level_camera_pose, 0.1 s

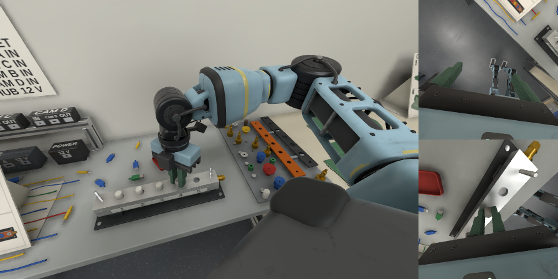R -85 366 265, -5 99 -11, 88 0 -47, 16. L -399 149 -60, 0 100 0, 77 0 64, 110. Base. Head -40 40. Camera 441, 0 64 77, 100 0 0
R479592316495599489588500453016 L400537235500600500577500564110 B500500500 E500500

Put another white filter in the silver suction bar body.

R479592316495599489588499453009
